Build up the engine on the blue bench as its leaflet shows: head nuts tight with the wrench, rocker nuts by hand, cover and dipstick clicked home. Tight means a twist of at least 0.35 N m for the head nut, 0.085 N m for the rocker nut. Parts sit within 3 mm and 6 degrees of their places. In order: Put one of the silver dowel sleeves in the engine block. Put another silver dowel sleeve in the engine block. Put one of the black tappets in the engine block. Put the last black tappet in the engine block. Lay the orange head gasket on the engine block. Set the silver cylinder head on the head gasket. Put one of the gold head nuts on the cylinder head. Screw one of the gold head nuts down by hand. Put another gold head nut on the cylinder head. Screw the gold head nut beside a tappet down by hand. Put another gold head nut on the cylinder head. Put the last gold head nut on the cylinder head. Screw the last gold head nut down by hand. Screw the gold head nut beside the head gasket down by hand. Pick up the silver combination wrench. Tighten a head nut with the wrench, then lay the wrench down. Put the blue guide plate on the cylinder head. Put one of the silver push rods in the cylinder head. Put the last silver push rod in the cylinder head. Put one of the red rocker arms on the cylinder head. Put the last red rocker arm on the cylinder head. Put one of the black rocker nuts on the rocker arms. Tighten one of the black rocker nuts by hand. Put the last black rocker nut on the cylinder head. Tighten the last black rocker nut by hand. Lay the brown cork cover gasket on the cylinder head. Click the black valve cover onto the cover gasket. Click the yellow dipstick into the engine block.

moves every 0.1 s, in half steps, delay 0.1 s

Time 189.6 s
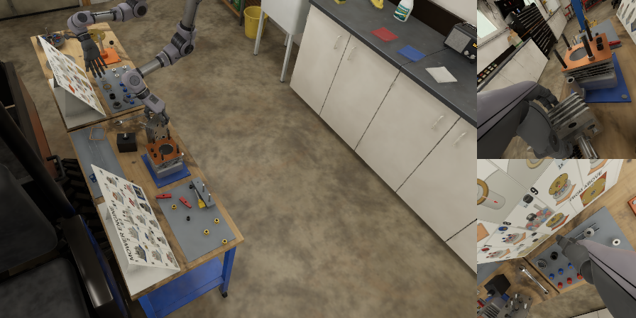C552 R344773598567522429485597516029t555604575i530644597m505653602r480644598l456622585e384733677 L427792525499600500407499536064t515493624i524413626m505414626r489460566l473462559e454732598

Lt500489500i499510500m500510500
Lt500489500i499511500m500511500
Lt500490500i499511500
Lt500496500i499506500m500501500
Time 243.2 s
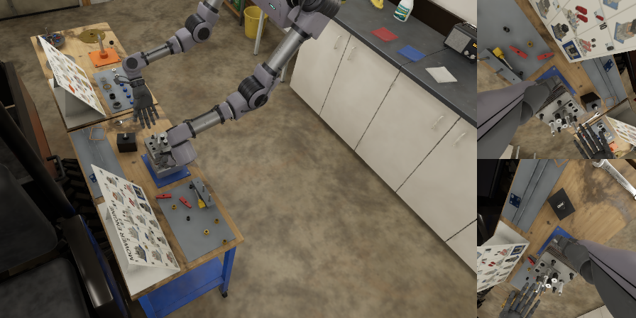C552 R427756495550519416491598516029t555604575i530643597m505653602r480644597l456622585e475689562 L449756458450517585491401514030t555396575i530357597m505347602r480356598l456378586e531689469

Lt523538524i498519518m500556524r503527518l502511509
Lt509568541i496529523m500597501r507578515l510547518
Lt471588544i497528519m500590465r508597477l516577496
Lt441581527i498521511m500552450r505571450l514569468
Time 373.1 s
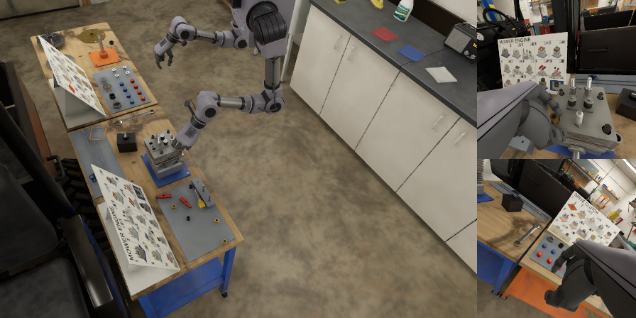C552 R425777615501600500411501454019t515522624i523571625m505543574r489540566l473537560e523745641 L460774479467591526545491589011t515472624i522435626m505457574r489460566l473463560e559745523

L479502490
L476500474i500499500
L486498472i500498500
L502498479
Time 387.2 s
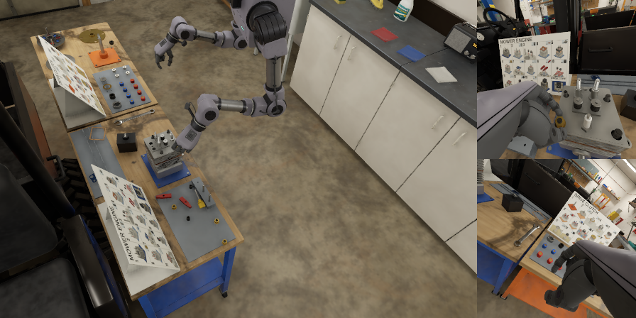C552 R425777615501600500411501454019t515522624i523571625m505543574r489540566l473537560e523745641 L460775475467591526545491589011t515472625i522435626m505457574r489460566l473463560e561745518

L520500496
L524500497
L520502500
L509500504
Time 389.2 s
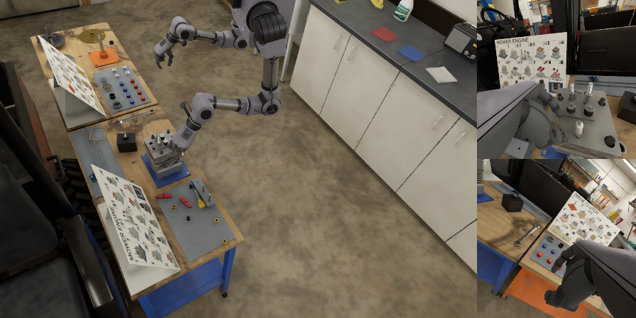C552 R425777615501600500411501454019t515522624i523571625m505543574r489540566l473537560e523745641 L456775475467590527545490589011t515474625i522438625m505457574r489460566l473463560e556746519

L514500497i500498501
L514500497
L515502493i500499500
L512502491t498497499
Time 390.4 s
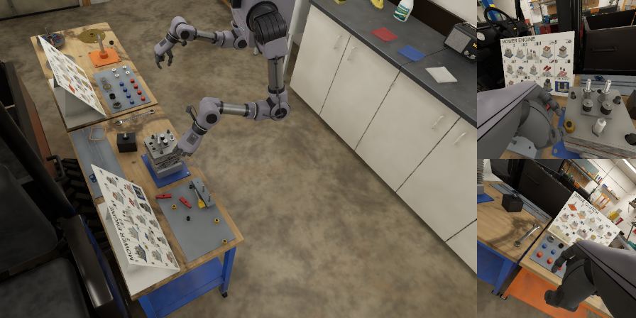C552 R425777614501600500411501454019t515522624i523571625m505543574r489540566l473537560e523745641 L463775471467591526545491589007t514469623i522435626m505457574r489460566l473463560e565743512

L498500521t500504501
L488500509
L484500503
L482500504
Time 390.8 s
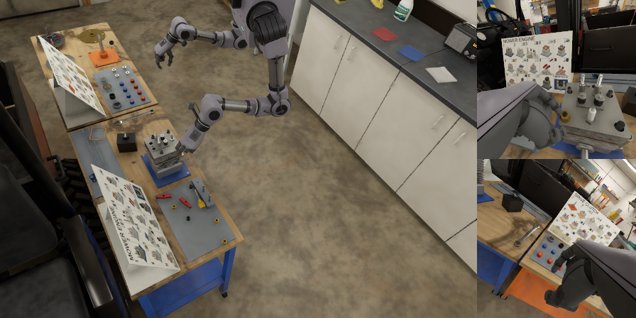C552 R425777614501600500411501454019t515522624i523571625m505543574r489540566l473537560e523745641 L464775475467591526544491589011t515471624i522434626m505457574r489460566l473463560e565744517

L483500508
L486502511i500503499
L488502513i500504499
L495502513i500504499
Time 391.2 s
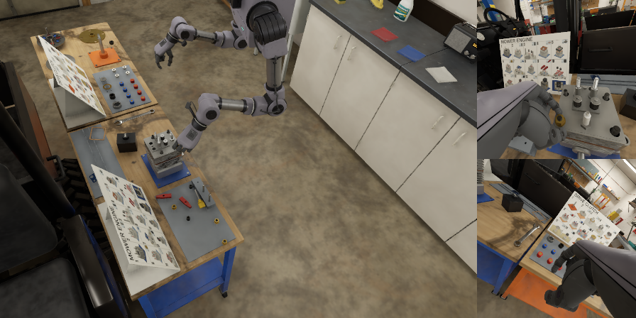C552 R425777615501600500411501454019t515522624i523571625m505543574r489540566l473537560e523745641 L461775476467591526545491589011t515472624i522433626m505457574r489460566l473463560e561745520

L497502513
L494502511
L488502509i500504499
L482502492
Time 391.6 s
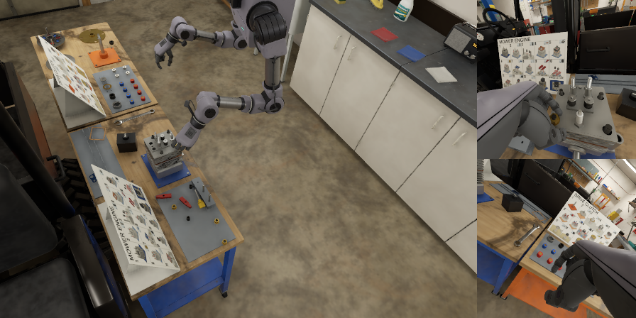C552 R425777615501600500411501454019t515522624i523571625m505543574r489540566l473537560e523745641 L459775478467591526545491589011t515472624i522435625m505457574r489460566l473463560e559745523

L477500476i500501500
L488500472i500499501
L502500481i500498501
L510500490t501498500i500498501
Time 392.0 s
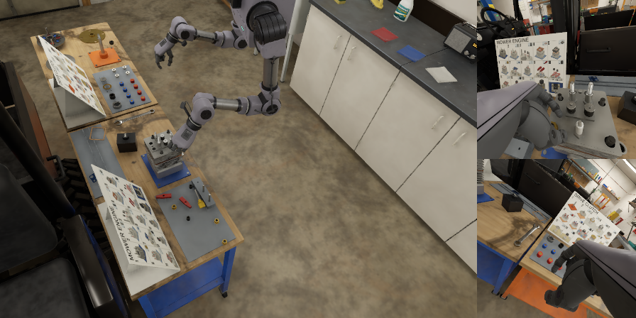C552 R425777615501600500411501454019t515522624i523571625m505543574r489540566l473537560e523745641 L456775475467591526545490589011t514474625i522438625m505457574r489460566l473463560e556746519

L512500497t501498500i500497501
L512502497
L513502495i500498500
L512502491i500498500
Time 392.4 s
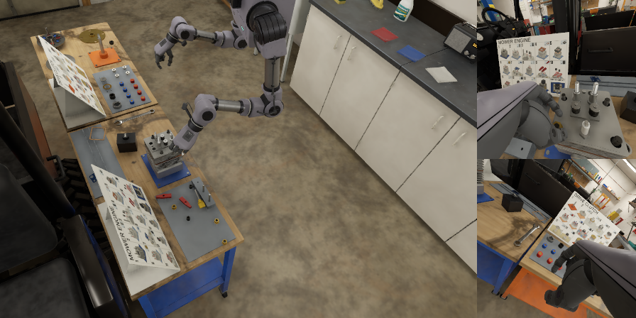C552 R425777615501600500411501454019t515522624i523571625m505543574r489540566l473537560e523745641 L458775474466590526545491589011t516473625i522436626m505457574r489460566l473463560e559745517

L512502489
L507502486t498496499i500498500
L507502484
L509500484t497492498
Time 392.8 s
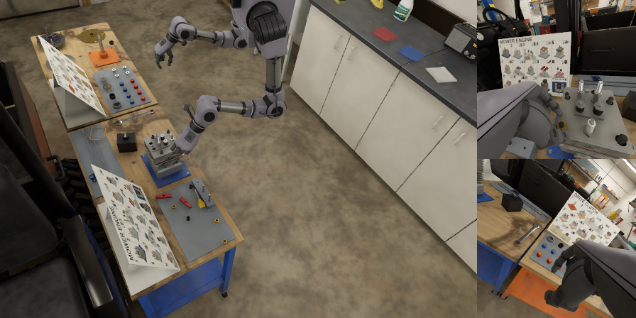C552 R425777615501600500411501454019t515522624i523571625m505543574r489540566l473537560e523745641 L460775473466590526545491589015t516476625i522436625m505457574r489460566l473463560e561745514

L510498490
L505498503t501493499i500501500
L496498517
L490500522t502501500
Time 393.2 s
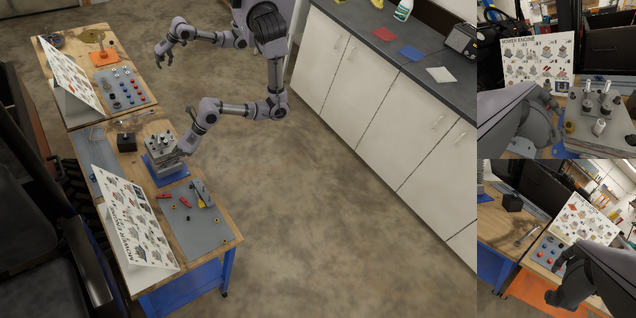C552 R426777614501600500411501454019t515522624i523571625m505543574r489540566l473537560e523745641 L462775471467591526545491589009t513469624i522434626m505457574r489460566l473463560e564744512

L490500521t502502501
L494500511t502502500
hold
Lt501501500
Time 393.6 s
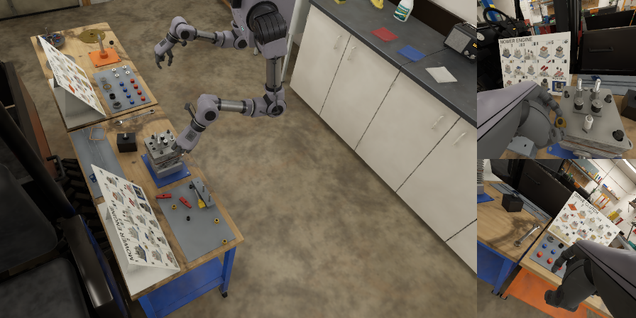C552 R425777615501600500411501454019t515522624i523571625m505543574r489540566l473537560e523745641 L460775474467591526545491589010t515471624i522435625m505457574r489460566l473463560e561745517

Lt500501500
hold
L500500500500502498500
L500502500500508498500
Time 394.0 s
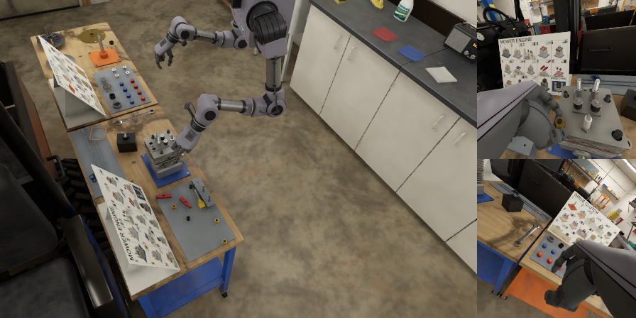C552 R425777615501600500411501454019t515522624i523571625m505543574r489540566l473537560e523745641 L460775474467591526545491589011t515472624i522435625m505457574r489460566l473463560e561745518

L500502500500516500500
L500502498500524500500
L500502498502530500500
L498502498502534500500
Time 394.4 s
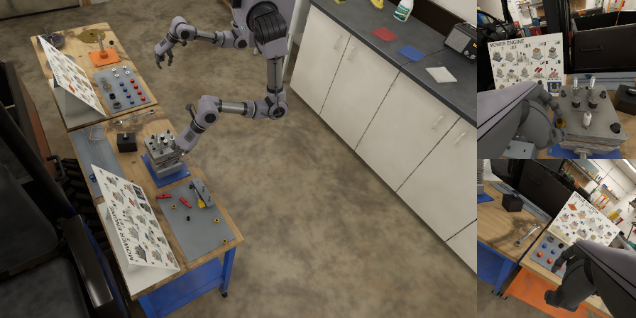C552 R425777615501600500411501454019t515522624i523571625m505543574r489540566l473537560e523745641 L460775474471591530556491582011t515472624i522436625m505457574r489460566l473463560e562744513

L498502498500534500500i500499501
L498502498500530500500
L500502498502522500500i500498501
L500502500
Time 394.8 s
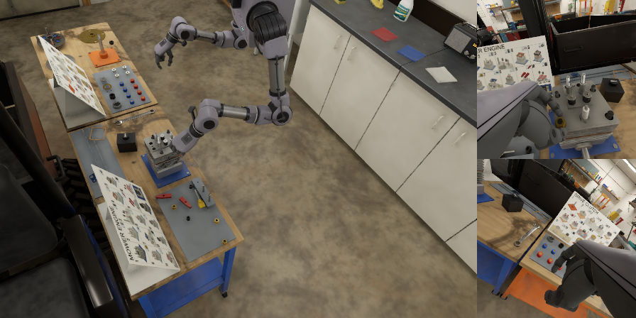C552 R425777614501600500411501454019t515522624i523571625m505543574r489540566l473537560e523745641 L460775474478591536573491568010t515472624i522436626m505457574r489460566l473463560e565741501

Li500497500
L500502502500500500500
Lt500497500i500504500
Lt500496500
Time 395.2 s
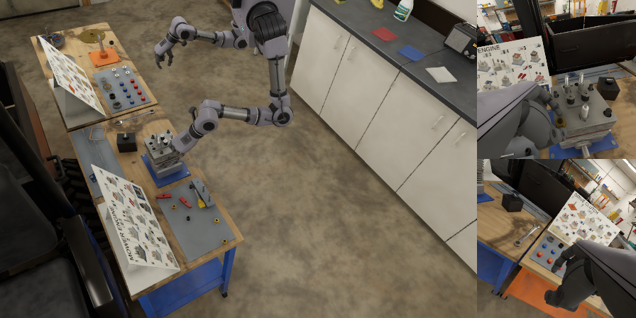C552 R425777615501600500411501454019t515522624i523571625m505543574r489540566l473537560e523745641 L460775474479591537575490566011t515472624i522435625m505457574r489460566l473463560e566740498

Li500505500
Lt500497501i500506500
Lt500501500i500506499
Lt500498499i500504498
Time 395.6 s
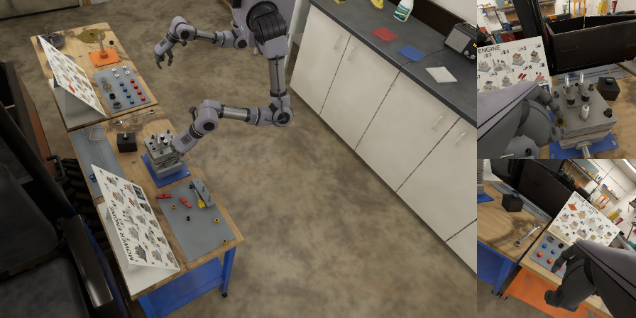C552 R425777614501600500411501454019t515522624i523571625m505543574r489540566l473537560e523745641 L460775474479591537575491566005t515469625i522440626m505457574r489460566l473463560e566740498

Lt500493498i499507497m500500498r500500498l500500498
Lt501488497i499511496m500500497r500500497
L500502502500504500500m500500497l500500497
L500502500500510500500i499512496m500500497r500500497
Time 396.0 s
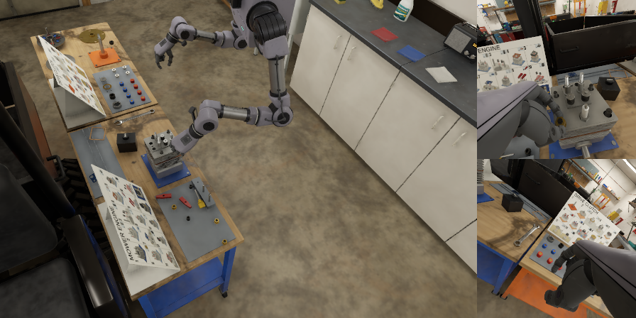C552 R425777615501600500411501454019t515522624i523571625m505543574r489540566l473537560e523745641 L460775474479591537575490566003t515467624i522441626m505457572r489460564l473463558e566740498

L498502500500518500500m500500497r500500497l500500498
L498502500500526500500m500500497l500500498
L498502500500530500500m500500497r500500497l500500498
L498502500500532500500
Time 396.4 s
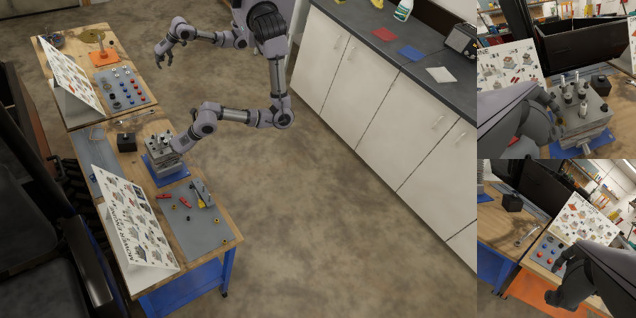C552 R425777614501600500411501454019t515522624i523571625m505543574r489540566l473537560e523745641 L460775474485591539584491554003t515467624i521441625m505457569r489460561l473463555e566739494

L498502500502532500500m500500497r500499497l500499498
L498502500502532500500
L498502500500528500500m500500497r500499498l500499498
L498502500500522500500
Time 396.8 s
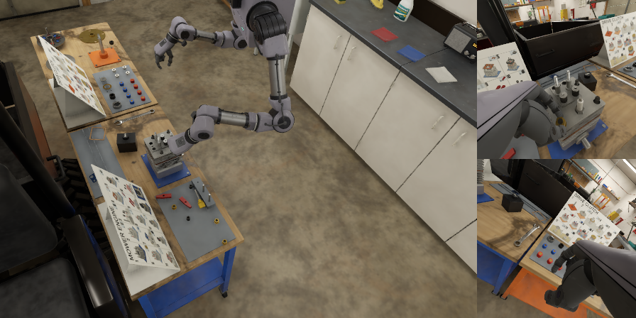C552 R425777614501600500411501454019t515522624i523571625m505543574r489540566l473537560e523745641 L459775474494591542593491534004t516468624i521441625m505457565r488459558l473462553e565735485

L500500500500514500500
Lt500489496i499511496m500499499r500499499l500499499
hold
hold
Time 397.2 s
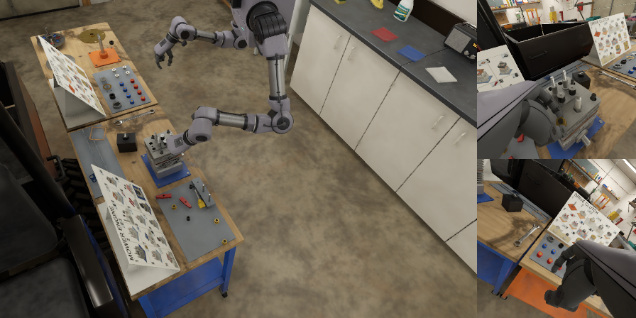C552 R425777615501600500411501454019t515522624i523571625m505543574r489540566l473537560e523745641 L459775474497591542596491527004t516468624i521441625m505456563r488458556l472461552e563734482

Lt500494498i500506498
Lt500500501i500501500m500501500r500501500l500501500
Li500499500
Lt500501500
L500502502i500499500
Lt500502500i500499500
Lt500504500i500496500
Li500495500
Lt500502500i500495500
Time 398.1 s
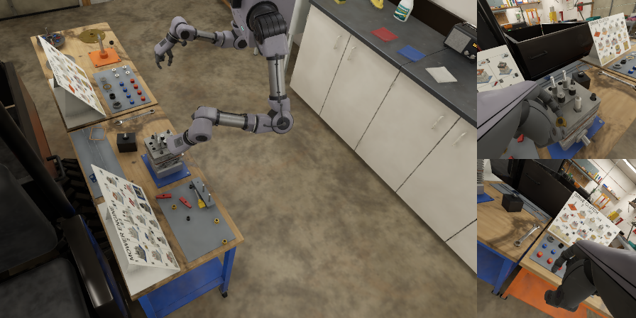C552 R425777615501600500411501454019t515522624i523571625m505543574r489540566l473537560e523745641 L459775474497591542596491527008t516471625i522439625m505457563r488459556l473461551e563734482

Li500495500
L500498500
L500492500
L502482498t500502500i501496501m500500505r500501504l500501504
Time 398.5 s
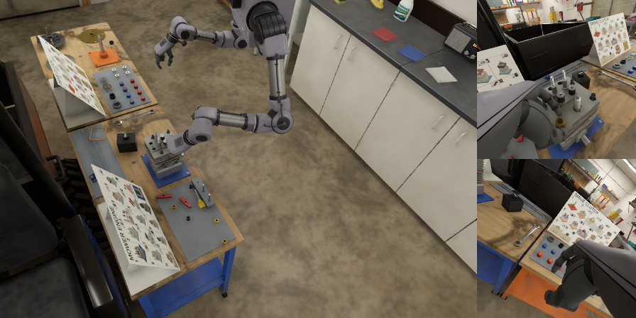C552 R425777615501600500411501454019t515522624i523571625m505543574r489540566l473537560e523745641 L459775474497591542596491527013t516473625i522434625m505457563r488459556l473461551e563734482

L503474495i500499501m500500506r500501505l500501505
L509474484500494500500t499502500m500499507r500501506l500501505
L518480468500480500500i500501500m500500506r500501506l500500504
L525486456502468498500t499500500m500500505r500500505l500500503
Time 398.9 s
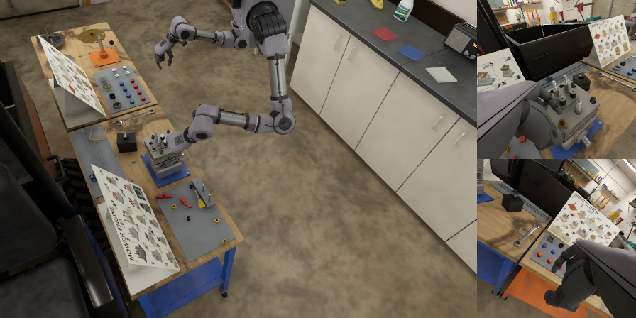C552 R425777615501600500411501454019t515522624i523571625m505543574r489540566l473537560e523745641 L460770473497591542596491528015t516475625i522432626m505456569r489460561l473462556e565731478

L528494449500464500500
L526498451500464500500l500500501
L526500451500462500500
L526500451500462500500
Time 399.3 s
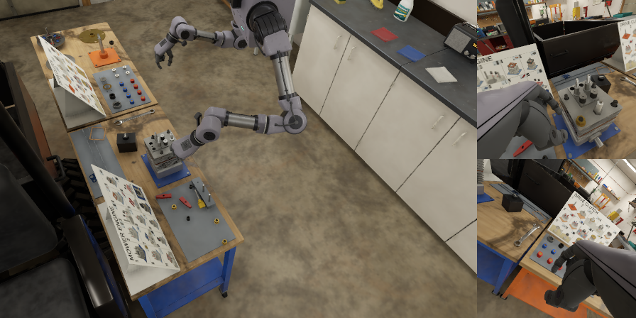C552 R425777615501600500411501454019t515522624i523571625m505543574r489540566l473537560e523745641 L465769463487591540586490550015t515475625i522432626m505457574r489460566l473462559e574722470

L528502449500462500500
L528502449500464500500
L526500451500464500500
L526502451498464500500
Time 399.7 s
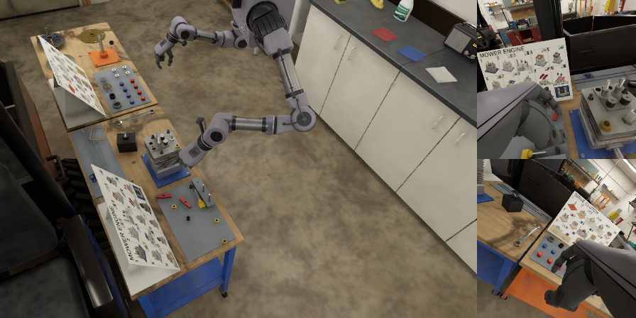C552 R425777615501600500411501454019t515522624i523571625m505543574r489540566l473537560e523745641 L470769452477591536570490571015t515475625i522432626m505457574r489460566l473462559e580713465

L530504451498462500500
L534512450500462500500
L538520447500462500500
L541528444500462500500
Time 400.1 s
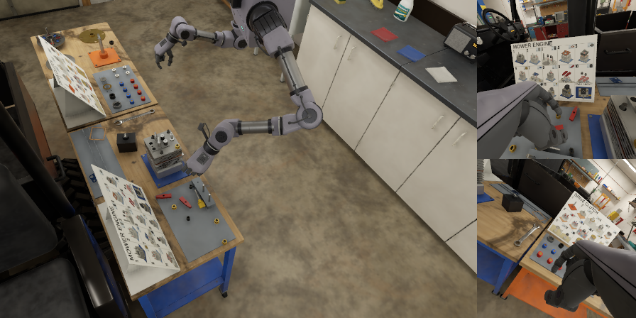C552 R425777615501600500411501454019t515522624i523571625m505543574r489540566l473537560e523745641 L476770442469591528549490586015t515475625i522432626m505457574r489460566l473462559e584706461

L544530446500464500500
L544530446500464500500
L545530443500462500500
L545530443498462500500
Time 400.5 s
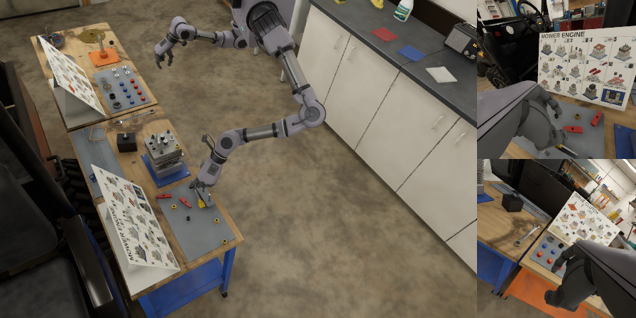C552 R425777615501600500411501454019t515522624i523571625m505543574r489540566l473537560e523745641 L485775430462591520525490596015t515475625i522432626m505457574r489460566l473462559e586704461

L542528446498464500500
L542528446500464500500
L542528446500462500500
L543528444500462498500
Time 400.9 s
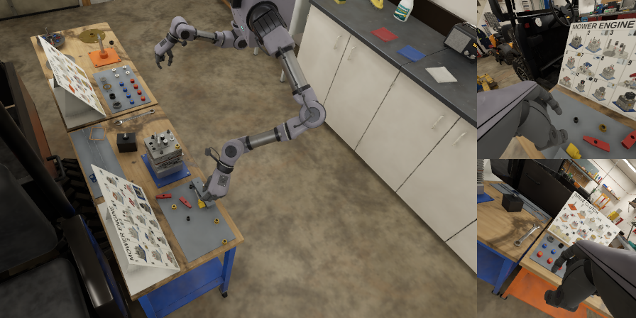C552 R425777615501600500411501454019t515522624i523571625m505543574r489540566l473537560e523745641 L493781418458590509499490599015t515475625i522432626m505457574r489460566l473462559e586706463

L542528446500464498500
L543528444500462498500
L543530444498462500500
L540528447498464500500
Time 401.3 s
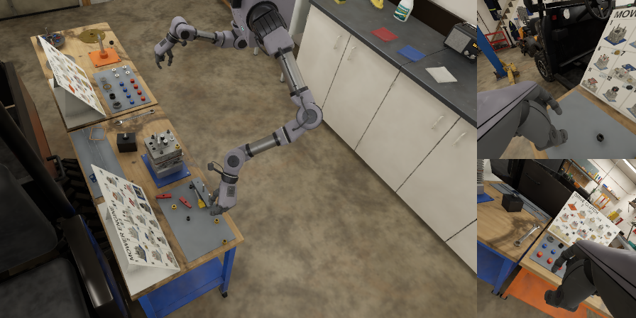C552 R425777615501600500411501454019t515522624i523571625m505543574r489540566l473537560e523745641 L502787406458591498473490596015t515475625i522432626m505457574r489460566l473462559e584710465

L540528447500464500500
L538532447500466498500
L536544447500470498500
L530556457498478500500
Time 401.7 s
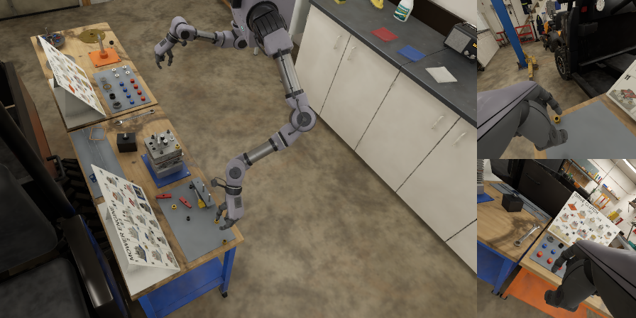C552 R425777614501600500411501454019t515522624i523571625m505543574r489540566l473537560e523745641 L511794394460591487449490586015t515475625i522432626m505457574r489460566l473462559e579716467

L522564469
L514560481
L508546488500500498500
L505530493
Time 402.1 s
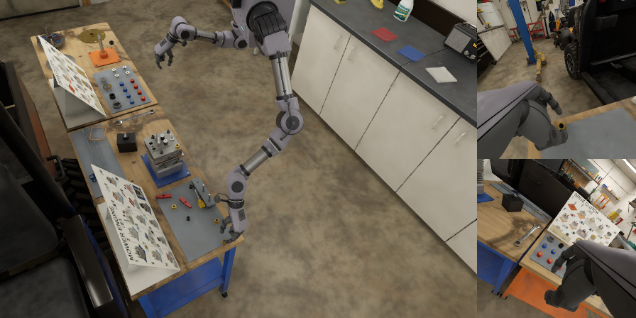C552 R425777615501600500411501454019t515522624i523571625m505543574r489540566l473537560e523745641 L516806387461590483441490580015t515475625i522432626m505457574r489460566l473462559e569725471

hold
hold
hold
hold
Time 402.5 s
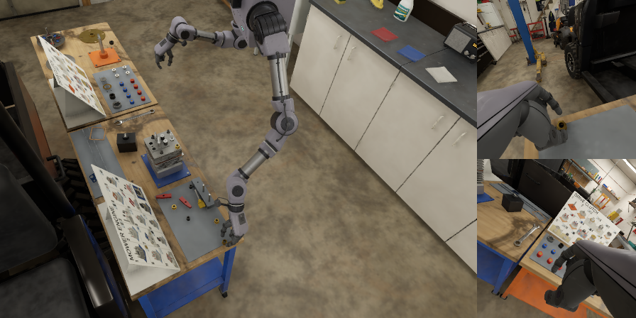C552 R425777615501600500411501454019t515522624i523571625m505543574r489540566l473537560e523745641 L517809386461591483441490580015t515475625i522432626m505457574r489460566l473462559e566727473

L498504500500498500500t501496499i500504499
L498510498t500492498i499508498m500500498r500500498l500500499
L498516498500494500500t500497499i500503499m500500501r500501500l500500501
L498518500500494500500t500496499i500504499m500500499r500500499l500500499
L498518502500494500500t500503501i500496501m500500501r500500501l500500501
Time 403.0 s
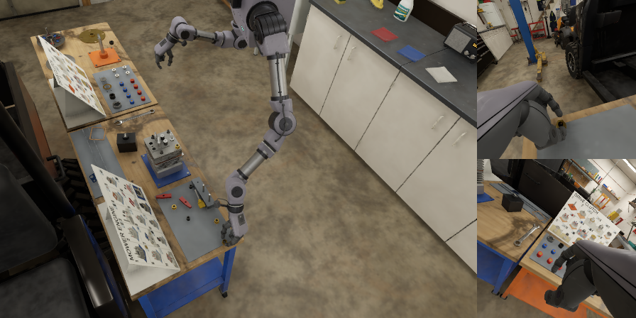C552 R425777615501600500411501454019t515522624i523571625m505543574r489540566l473537560e523745641 L516811386462591482440490579007t515469623i522438624m505456573r489460565l473462559e563729473

L498512500500496500500t500503501
Lr500500501
hold
hold
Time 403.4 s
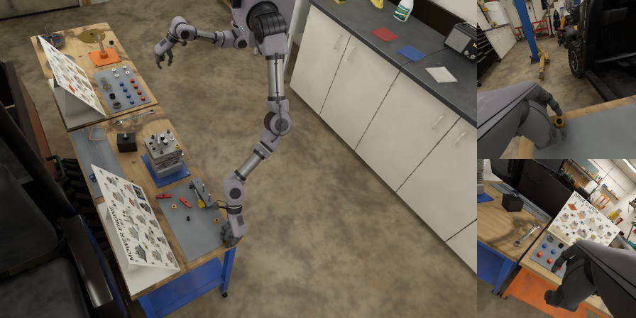C552 R425777615501600500411501454019t515522624i523571625m505543574r489540566l473537560e523745641 L516814386462591481437490577011t515472624i522434625m505457574r489460566l473462560e560730474

L500500502
L503500503t500498500i500501500
Lt500495500i500504500
hold
Lt500496500i500504500
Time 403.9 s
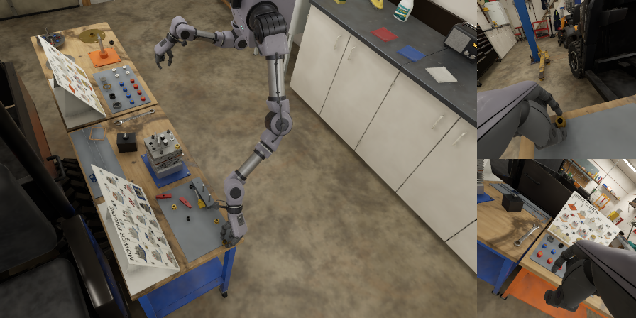C552 R425777615501600500411501454019t515522624i523571625m505543574r489540566l473537560e523745641 L516814386462591481437490577010t515471624i522435625m505457574r489460566l473462560e561730474

L500500500t500496500i500504500
Lt500496500i500505500
Lt500498499i500502499
Lt500494498i499506498m500500499r500500499l500500499
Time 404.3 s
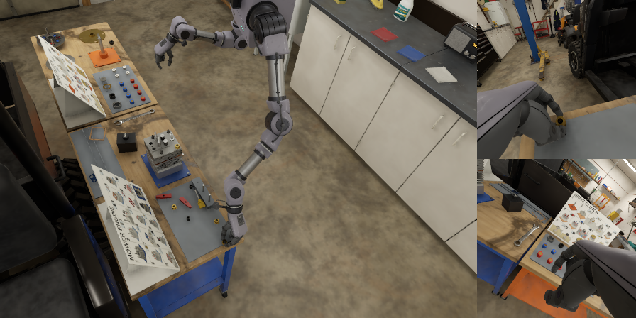C552 R425777615501600500411501454019t515522624i523571625m505543574r489540566l473537560e523745641 L516813386462591481437490577005t515468625i522439626m505457574r489460566l473462560e561730474

Lt500490496i499509496m500500497r500500497l500500497
Lt500492498i499507498
Lt501496499i500504499m500500497r500500497
Lm500500497r500500497l500500498
